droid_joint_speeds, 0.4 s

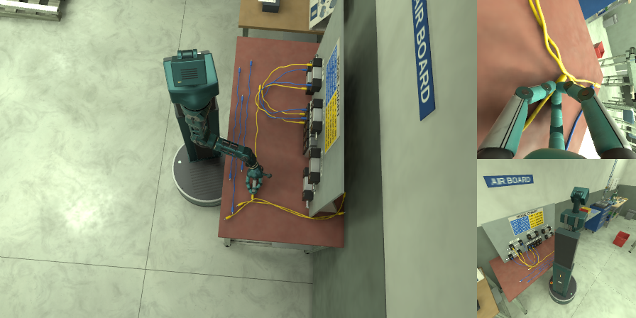R joints -60 -7 86 -25 -40 134, 373 221 18, 76 -23 -61, 4 -92 39, 2, tips 0 -10 154, 6 4 153, -10 6 154. Torso joints 801. Base. Camera 805 -21 2122, -29 9 -95, 22 98 3

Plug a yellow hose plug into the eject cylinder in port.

[0.00, 0.00, 0.00, 0.00, 0.00, 0.00, 1.00, 0.000, 0.015, -0.006, -0.014, -0.008, -0.011, 0.012, -0.008, -0.011, 0.000, 0.000, 0.000, 0.000]
